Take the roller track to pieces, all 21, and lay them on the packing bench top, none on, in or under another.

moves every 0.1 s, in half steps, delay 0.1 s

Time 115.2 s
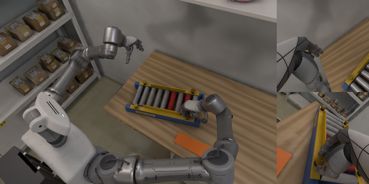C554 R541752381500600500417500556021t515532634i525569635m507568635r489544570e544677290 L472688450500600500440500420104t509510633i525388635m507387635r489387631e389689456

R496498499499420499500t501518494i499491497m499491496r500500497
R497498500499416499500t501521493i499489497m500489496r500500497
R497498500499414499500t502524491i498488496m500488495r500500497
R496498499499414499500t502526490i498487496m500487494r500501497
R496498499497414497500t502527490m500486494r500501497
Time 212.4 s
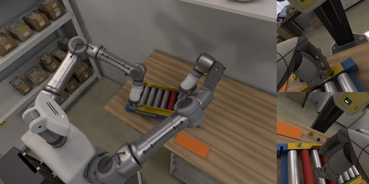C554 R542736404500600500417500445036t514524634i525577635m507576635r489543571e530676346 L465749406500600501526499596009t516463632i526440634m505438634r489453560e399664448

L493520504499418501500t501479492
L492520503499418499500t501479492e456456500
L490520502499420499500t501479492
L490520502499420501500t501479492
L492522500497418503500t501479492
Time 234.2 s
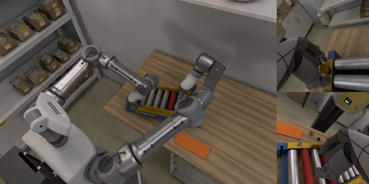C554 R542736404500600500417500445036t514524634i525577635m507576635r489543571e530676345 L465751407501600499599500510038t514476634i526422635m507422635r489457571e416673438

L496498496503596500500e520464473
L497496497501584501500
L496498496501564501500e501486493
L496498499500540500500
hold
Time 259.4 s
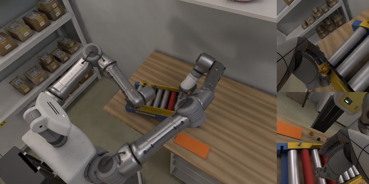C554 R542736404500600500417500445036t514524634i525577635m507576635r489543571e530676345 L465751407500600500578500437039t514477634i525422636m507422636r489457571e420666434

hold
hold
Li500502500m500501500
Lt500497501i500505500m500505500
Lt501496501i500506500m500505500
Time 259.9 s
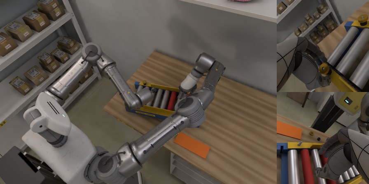C554 R543736404500600500417500445036t514524634i525577635m507576635r489543571e530676345 L465751407500600500574500433036t514476634i525424636m507423636r489457571e419666434

Li500506500m500505500
Lt501495500i500506500m500505500
Lt501494500i500506500m500505500
Lt501494500i500506500m500506500
Lt500499499i500503499m500501499
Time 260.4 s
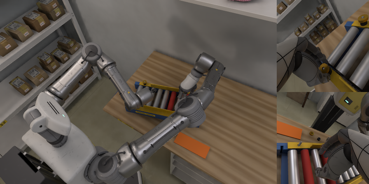C554 R542736404500600500417500445036t514524634i525577635m507576635r489543571e530675345 L465751407500600500574500433023t515470635i526432636m507430636r489457571e419666434

Lt501490497i499507498m500505498r500500499
Lt502478493i498512496m500510496r500500497
Lt503469488i497517494m499515494
L499498499500488500500t503470489r500500497
L497498500500470500500t503470488i497517493r500500497
L496498499501448499500t503470489m500514494r500500497
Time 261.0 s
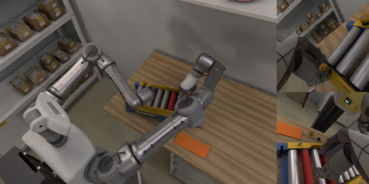C554 R542736404500600500417500445036t514524634i525577635m507576635r489543571e530676345 L465751407500600500578500437018t516467634i526433636m506432635r489456567e420666434

L496498499501432499500t503470489r500499497e503508500
L497498500500424500500t503470488i497517494r500499497
L499498499499422499500t503470488r500499497e493510507
L499498499499420499500t503470488r500499497
L497498500500420500500t503470489e484508517
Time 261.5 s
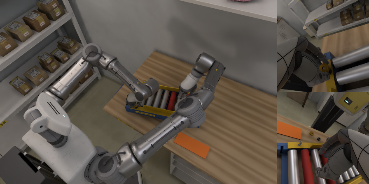C554 R542737404500600500417500445036t514524634i525577635m507576635r489543571e530676345 L465751407500600501600500505018t516467634i526433636m507433635r489455562e418668435

L497498500499422501500t503470489r500499499
L499500499499422499500t503470489r500499499e472502523
L497500500499422499500t503470489
L497498500499420499500t503470489e458498529
L497500500499422499500t503470489
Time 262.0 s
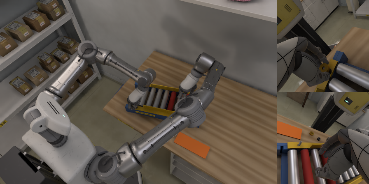C554 R542736404500600500417500445036t514524634i525577635m507576635r489543571e530675345 L465751407500600500571500570018t516467634i526433636m507433635r489454560e410667442

L497500500499422499500t503470488e450490527
L497500497499422499500t503470488
L497500497500422500500t503470488e437502534
L499498499499422499500t503470488
L497498500500422497500t503469488
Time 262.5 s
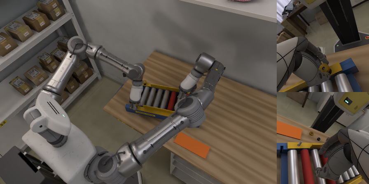C554 R542736404500600500416500445036t514524634i525577635m507576635r489543571e530676345 L465751407499600501514500599018t516468634i526434636m507433635r489454560e398664448

L499498499500420497500t503470488e449458504
L499498499500420500500t503470488
L499498499501422499500t503470488e470438485
L498500496501422499500t503470488
L498500496499422499500t503469488m499513494
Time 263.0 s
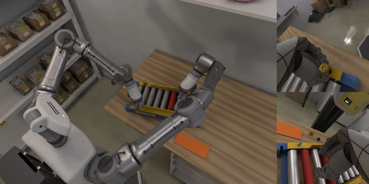C554 R542736404500600500416500445036t514524634i525577635m507576635r489543571e530676345 L465751407499600501445499583018t516468634i526434636m507433635r489454560e386652448

L497500494499422499500t503469488
L498500496501422499500t503469488
L500500497503422500500t503469488m500512495
L499498499504434501500t503469488
L497498500504450501500t503469488e573474388
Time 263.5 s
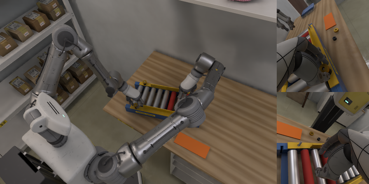C554 R543736404500600500416500445036t514524634i525577635m507576635r489543571e530676345 L465751406500600498404501527018t515468634i526435635m506434635r489454560e403623418

L497500500504472501500t503469488
L497500500503490500500t503469488
Lt503469488
Lt503469488
L499500499501500501500t502473491i497514495m500511496
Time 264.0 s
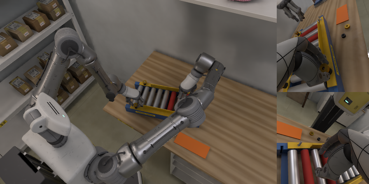C554 R542736404500600500417500445036t514524634i525577635m507576635r489543571e530676345 L465751407500600500400500509018t516468634i526434636m506433635r489454560e412619402

Lt501489497i499506498m500505498
Lt500501500i500499500m500500499
Lm500499500
hold
Lt500500499i500499500m500499500
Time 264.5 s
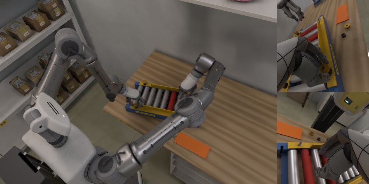C554 R542736404500600500417500445036t514524634i525577635m507576635r489543571e530676345 L465751407500600500400500509022t515470634i527432636m506432635r489454560e413619401

Lt500501500i500498500m500498500
Lt499505500i499493500m500494500r500501502
Lt499508500i499490499m500491500r500501506
Lt499505500r500501506
Lr500501506
Li500499500r500501505
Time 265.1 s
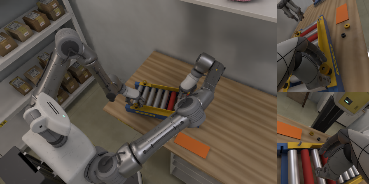C554 R542736404500600500417500445036t514524634i525577635m507576635r489543571e530676345 L465751407500600500400500509039t514477634i526422635m507422635r489455567e413619401

L496498499500502500500r500501504
L496498499500516500500
L497500497499534499500
L497500497497560500500r500500501
L497502494497582500500m501498501
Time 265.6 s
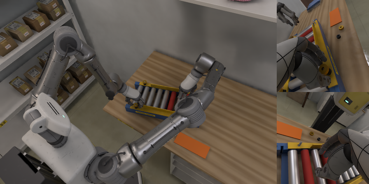C554 R542736404500600500417500445036t514524634i525577635m507576635r489543571e530676345 L465751406499600500404500526038t514477634i526421635m506425634r489456571e409620407

L499500499499588499500m501496501e360646712
L499496510501582499500
L496494513500582497500e416694635
L496496507499588499500
L497496497497594500500e525624535
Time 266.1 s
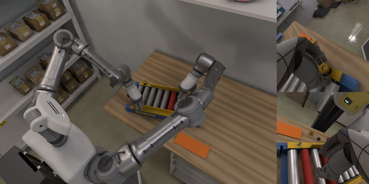C554 R542736405500600500416500445036t514524634i525577635m507576635r489543571e530676345 L464751407500600502457498590039t514477634i526422635m507422635r489456571e383660453

L500498494496594502500e558586505
L501498496497594503500
L500500494499596501500e583546476
L500498494499596501500
L500498494500594503500e582524462
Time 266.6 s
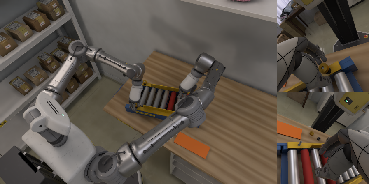C554 R542736405500600500417500445036t514524634i525577635m507576635r489543571e530675345 L465751407501600500541500591039t514477634i526422635m507422635r489456571e399675450

L498498496501594501500
L498498496501596501500e572498456
L498498496501596501500e565490454
L497498494501594501500e555490459
L497498494501594501500e547474459
